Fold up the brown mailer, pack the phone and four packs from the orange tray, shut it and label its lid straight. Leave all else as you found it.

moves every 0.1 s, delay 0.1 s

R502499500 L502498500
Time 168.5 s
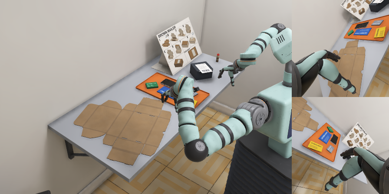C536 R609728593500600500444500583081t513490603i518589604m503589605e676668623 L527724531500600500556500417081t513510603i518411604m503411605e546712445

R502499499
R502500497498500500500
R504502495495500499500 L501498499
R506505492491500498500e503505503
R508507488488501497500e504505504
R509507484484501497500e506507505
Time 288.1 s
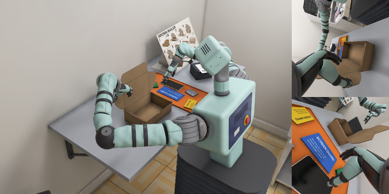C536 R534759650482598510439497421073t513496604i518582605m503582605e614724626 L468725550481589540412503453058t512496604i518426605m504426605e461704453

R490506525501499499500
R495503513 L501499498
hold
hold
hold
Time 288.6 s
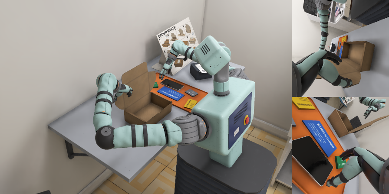C536 R529763662483598509440498420073t513496604i518582605m503582605e598722626 L468725550481589540412503453058t512496604i518426605m504426605e461704453

hold
hold
hold
R501498498
R502498498
hold
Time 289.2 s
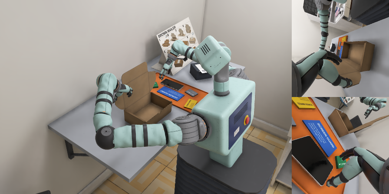C536 R530763662483598510440498420073t513496604i518582605m503582605e599722626 L468725550481589540412503453058t512496604i518426605m504426605e461704453

hold
hold
R503506499t500498500i500503500m500503500
R505514500500501500500
R505519500500502500500m500502500
R505520500
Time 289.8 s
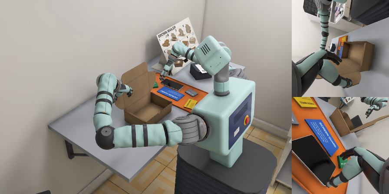C536 R531766662483598510440498420077t513495604i518585605m503584605e599724626 L468725550481589540412503453058t512496604i518426605m504426605e461704453

R504517500500501500500
R503512499
R505506496499500498500
R508500494497500496500
R510498493497500495500
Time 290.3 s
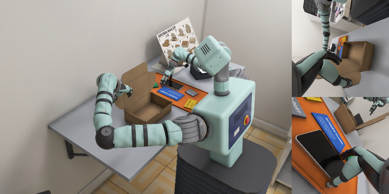C536 R533775662486599509438498421078t512494604i518585605m503585605e600727624 L468725550481589540412503453058t512496604i518426605m504426605e461704453

R511498491496500495500
R511498490495500494500
R511499491495500494500
R509499491496500495500
R507500492497500496500
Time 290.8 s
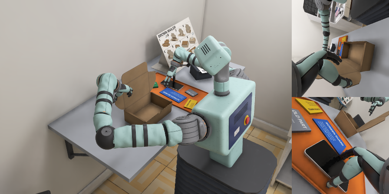C536 R538775658495600502438498421078t512494604i518585605m503585605e602727625 L468725550481589540412503453058t512496604i518426605m504426605e461704453

R504500495
R502500497
hold
Rt501504501i500496500m501497500
Rt501510500i500491500m501491500
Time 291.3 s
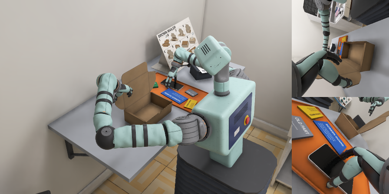C536 R540775656498600499438498421078t512494604i518585605m503585605e603727625 L468725550481589540412503453058t512496604i518426605m504426605e461704453

Rt501513500i500488500m500487500
Rt501513500i500488500m500487500
Rt500505501i500497500m500500501
Rt500513501i500492501m500497500
Rt501522500i500486500m500495500
R501498499t501526500i500484500m500493500
R500490499t501527500m500492500
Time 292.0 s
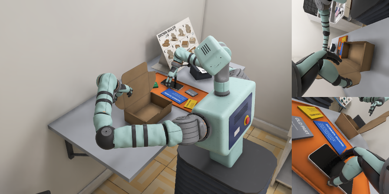C536 R540775656499600499438498421066t513498604i518577605m504578605e603727625 L468725549481589540412503453058t512496604i518426605m504426605e461704453

R500480498t501526499i499484499
R501469494500501500500
R502463489500503500500
R503470485500509500500
R503481482499515500500
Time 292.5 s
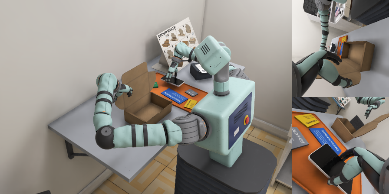C536 R540762653499600499435499424065t512499604i518577605m503578605e611722627 L468725550481589540412503453058t512496604i518426605m504426605e461704453

R503487479499518500500
R504490476499519501500
R504491475500518501500
R503491474500518500500
R502491474499518500500
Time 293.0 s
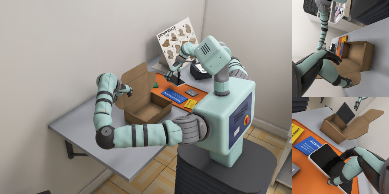C536 R542757643499600500415499447065t512500604i517577605m503578605e626720626 L468725550481589540412503453058t512496604i518426605m504426605e461704453

R502492474499518501500
R500493475500518501500
R498493475500518500500
R497493474499518500500
R494494473499518501500
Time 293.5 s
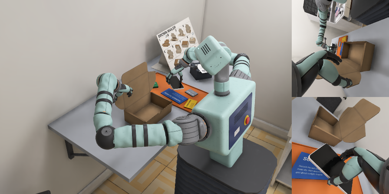C536 R542754629499600501402499480065t512500604i517577605m503578605e637714624 L468725550481589540412503453058t512496604i518426605m504426605e461704453

R489495469500517501500
R484494464500517500500
R478495461499518500500
R472497460499518500500
R468498460500518501500
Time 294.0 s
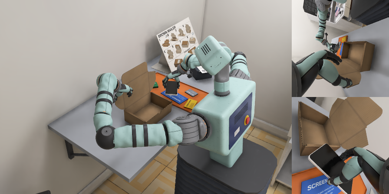C536 R534752611499600501401499514065t512500604i517577605m503578605e629714626 L468725550481589540412502453058t512496604i518426605m504426605e461704453

R466498459500518501500
R466498459500518501500
R466498460500518500500
R467498462500517500500
R469498464500516501500
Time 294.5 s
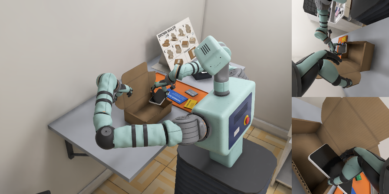C536 R515752590499600501412498547065t512500604i517577605m503578605e593721625 L468725550481590540412502453058t512496604i518426605m504426605e461704453

R475499470500513501500e451499478
R482499478500510501500e465499482
R492498488e482499490
R499497496499502500500e495501496
Re500501499
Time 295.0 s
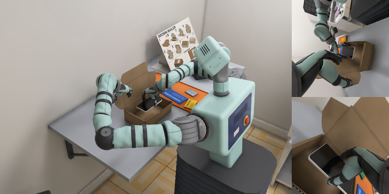C536 R502753576499600502423498564065t512500604i517577605m503578605e570719616 L467725549481589540412503453058t512496604i518426605m504426605e460704453

hold
R502500500
R501508500
R501517500
R502526500
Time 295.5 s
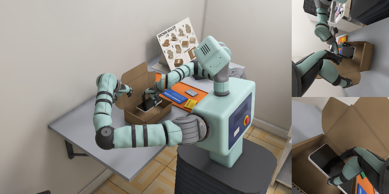C536 R502754576499600501424498565065t512500604i517577605m503578605e570720616 L467725549481589540412503453058t512496604i518426605m504426605e461704453

R503531500
R503530500
R502527500
R501521499i500482500
R501514499
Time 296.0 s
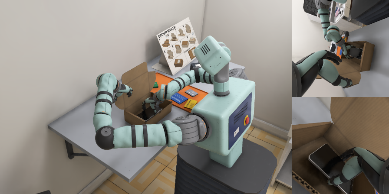C536 R502771576499600501424499565065t512500604i517577605m503578605e574731613 L468725549481589540412503453058t512496604i518426605m504426605e461704453

R502506500
R502500500t500519500i499487500m500494499
Rt500506501i500496501m500498500
Rt500499500i500501500m500501500
Rt500499500i500501500m500501500
Rt500499500i500501500m500502500
Rt500498500i500502500m500502500
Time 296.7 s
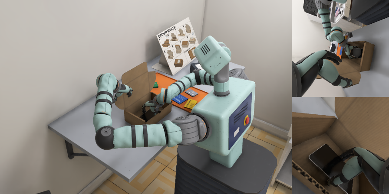C536 R503775576499600501424498565070t512497604i518580605m504580605e575734613 L468725549481589540412503453058t512496604i518426605m504426605e461704453

Rt500495500i500507500m500506500
Rt500492499i500508499m500510500
Rm500510500
Rm500505500
Rt501500500m500499500
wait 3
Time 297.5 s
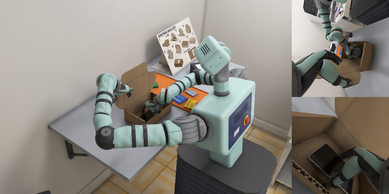C536 R503775576499600501424498565081t513490603i518588604m503588605e575734613 L468725549481589540412503453058t512496604i518426605m504426605e461704453

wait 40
R501498501
hold
hold
hold
R501488500t500499500i500501500m500501500
R501475500
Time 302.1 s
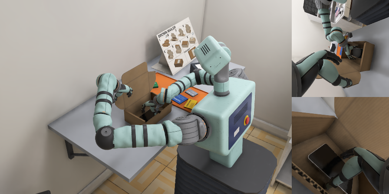C536 R503775576499600501424498565081t513490603i518588604m503588605e575734613 L468725549481589540412503453058t512496604i518426605m504426605e461704453

R501464500
R502457500
R505459504500497500500
R509466509500493500500
R513479513500489500500
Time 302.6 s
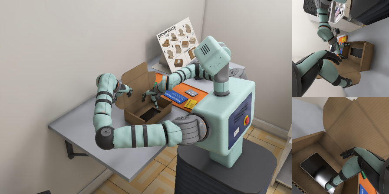C536 R504755578498600501422498562081t513489603i518589604m503589605e573723616 L467725549481589541412503453058t512496604i518426605m504426605e461704453

R515490517500485500500
R516497519500483499500
R517499519500483500500
R517500520500483500500
R517500520500482500500
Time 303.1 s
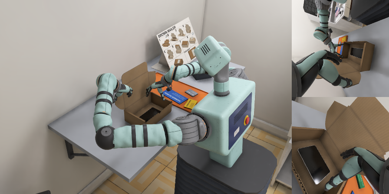C536 R512751587498600501407498537081t513489603i518589604m503589605e589723624 L468725549481589540412503453058t512496604i518426605m504426605e461704453

R518500519500482500500
R518500519500483500500
R517499520500483500500
R517499520500483500500
R517500519500483500500
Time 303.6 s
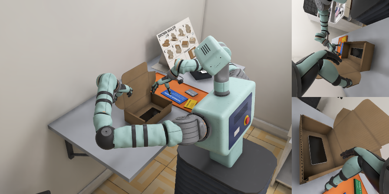C536 R521752598498600500400498504081t513489603i518589604m503589605e610722627 L468725549481589540412503453058t512496604i518426605m504426605e461704453

R517500519500482500500e523498499
R517500520500482499500e519498498
R517500520501483499500
R517500519501483500500
R517500519500482500500
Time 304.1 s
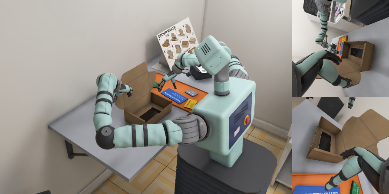C536 R531752610498600500406498467081t513489603i518589604m503589605e625719626 L468725550481589540412503453058t512496604i518426605m504426605e461704453

R517499519500482500500
R516499519500483500500
R516500518500484499500
R515500517501484499500
R513499514501487500500
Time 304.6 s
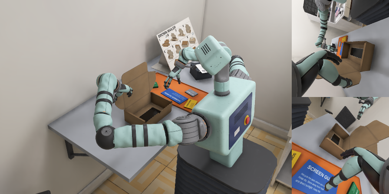C536 R539753620498600499419498441081t513489603i518589604m503589605e629718625 L468725550481589540412503453058t512496604i518426605m504426605e461704453

R510499510500490500500
R505499505
hold
hold
R501498499
R501500499
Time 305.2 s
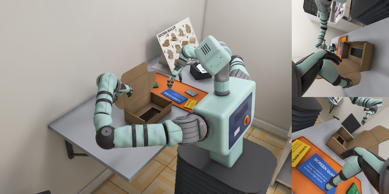C536 R542753624498600498427498432081t513489603i518589604m503589605e628718625 L468725550481589540412503453058t512496604i518426605m504426605e461704453

R501508499
R501518499
R501527499
R501532499
R501531498
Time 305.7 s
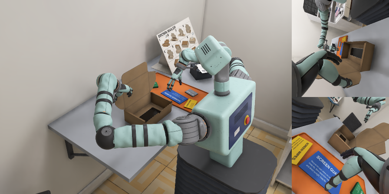C536 R543761624498600498427498432081t513489603i518589604m503589605e629722624 L468725550481589540412503453058t512496604i518426605m504426605e461704453

R501527498501499500500
R500520499
R500513499
R501506499
hold
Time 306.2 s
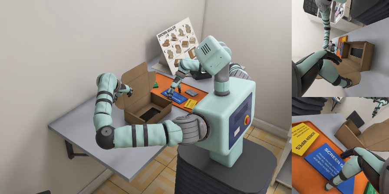C536 R543775624499600499427498431081t513489603i518589604m503589605e628730622 L468725550481589540412503453058t512496604i518426605m504426605e461704453

hold
Rt500503501i500494501m500497500
Rt500509501i500489501m500491500
Rt500512501i500486500m500487500
Rt500510501i500492500m500487500
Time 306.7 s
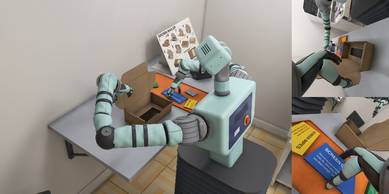C536 R543775624498600499427498431079t513492604i518582605m503586605e628730622 L468725549481589540412503453058t512496604i518426605m504426605e461704453

Rt500504501i500498501m500496501
Rt500507502i499494502m500500501
Rt500512502i499491501m500499501
R501498499t500516503i499489501m500498501
R500490499t500515502i500490501
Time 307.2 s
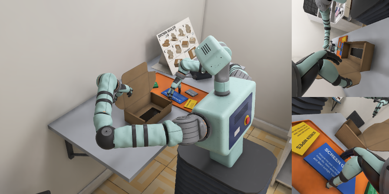C536 R543775624498600499427498431075t512494604i518581605m503583605e628730622 L468725550481589540412503453058t512496604i518426605m504426605e461704453

R500478499
R501465499t501514502m501497500
R501456498500501500500
R501455496500502500500
R501460494499504500500
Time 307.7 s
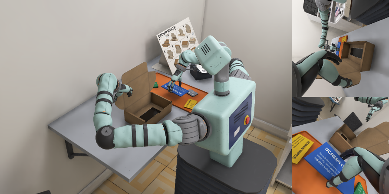C536 R543759623498600499427498432075t512494604i518581605m504583605e629722624 L468725550481589540412503453058t512496604i518426605m504426605e461704453

R500475493499510500500
R500490494500516500500
R501496493500518500500
R501497492500518500500
R501498491500518500500
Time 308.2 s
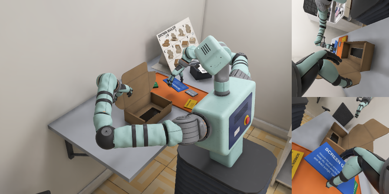C536 R542750620499600500412499453075t513494604i518581605m504583605e634714625 L468725550481589540412503453058t512496604i518426605m504426605e461704453

R501499491500519501500
R500500490500519501500
R499499489500518500500
R497499488499518500500e499500501
R495499487500518501500e495503502
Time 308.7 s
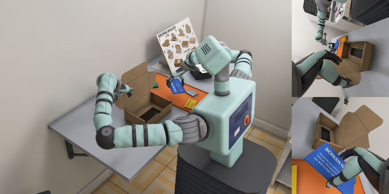C536 R542751615498600500401498487075t513494604i518581605m504583605e639709624 L468725550481589540412503453058t512496604i518426605m504426605e461704453

R493499486500518500500e489507503
R491499485500518500500e482510504
R484500478500518500500
R476500471500518500500t502513502i499489501m499497500
R468499466500518500500
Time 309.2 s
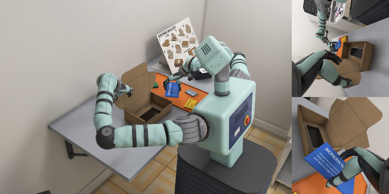C536 R535751606499600501402499521075t513494604i518581605m504583605e631713626 L468725550481589540412502453058t512496604i518426605m504426605e461704453

R463499463500518501500
R461499463500517501500
R461499463500516500500
R463499464500515500500
R465499466500514501500
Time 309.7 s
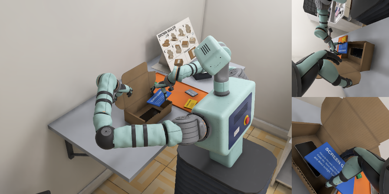C536 R514752586499600501414499551075t514494604i518581605m503582605e593721625 L468725550481590540412503453058t512496604i518426605m504426605e461704453

R472499473500512501500t499514502i500489501
R480499480500509501500
R490499489500505501500
hold
hold
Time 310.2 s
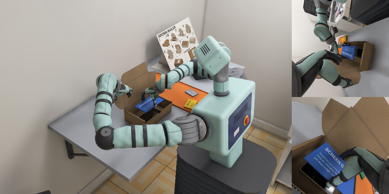C536 R502752575499600502424498565075t513494604i518581605m503582605e569718616 L467725549481589540412503453058t512496604i518426605m504426605e461704453

hold
R501511500e503515498
R501525500
R502535500
R502537500
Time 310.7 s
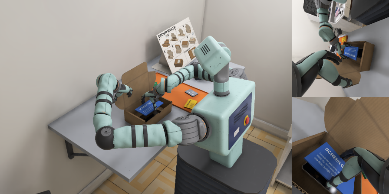C536 R502760575498600502424498565075t513494604i518581605m503582605e570724615 L467725549481589540412503453058t512496604i518426605m504426605e461704453

R502531500
R502521500
R501510500
Rt500510502i500492501m500498500
Rt500503501i500497501m500499500
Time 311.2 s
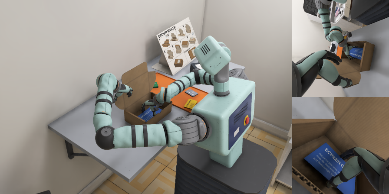C536 R502773576498600502424498565075t513494604i518581605m503582605e574733613 L468725549481589540412503453058t512496604i518426605m504426605e461704453

Rt500499500i500501500m500501500
Ri500501500m500502500
Rt500499500i500502500m500502500
Rt500499500i500502500m500503500
Rt500497499i500506499m500505500
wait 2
Rt501500500
